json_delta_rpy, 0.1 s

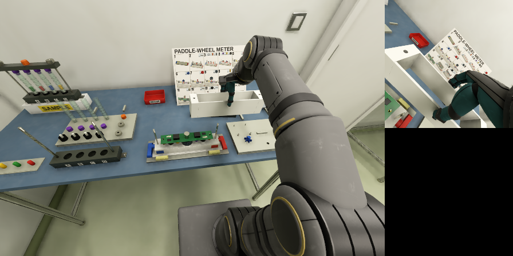R 437 -27 224, 0 0 -100, 100 1 0, 53, tips 13 5 105, 20 70 106, 6 71 105. Base. Head -7 47. Camera 18 149 530, 68 -8 -73, -12 -99 0

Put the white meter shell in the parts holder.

{"arm": {"position": {"x": 6.2, "y": -21.3, "z": -0.2}, "grip": 0.47}}
